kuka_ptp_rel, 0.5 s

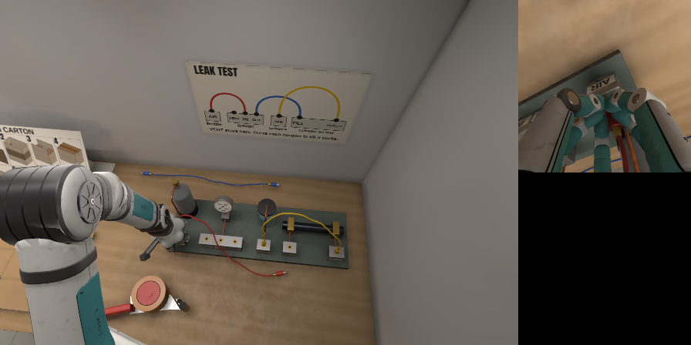R joints -26 40 124 0 7 2, 456 193 89, 13 6 -99, 91 40 14, 12, tips 0 -12 145, 10 -4 143, 12 10 145, -12 10 145, -10 -3 143. Torso joints 788. Base. Camera 235 -199 1069, 49 19 -85, 37 -93 0

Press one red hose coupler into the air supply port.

PTP_REL {A1 -0.03, A2 0.03, A3 0.10, A4 -0.02, A5 -0.13, A6 0.06}
GRIP(47.9)
SET_thumb({thumb_x 0.0, thumb_y -12.9, thumb_z 1.1})
SET_index({index_x 13.3, index_y -4.1, index_z 2.1})
SET_middle({middle_x 10.0, middle_y 17.8, middle_z 1.8})
SET_ring({ring_x -9.0, ring_y 16.6, ring_z 2.0})
SET_little({little_x -13.2, little_y -4.7, little_z 1.5})
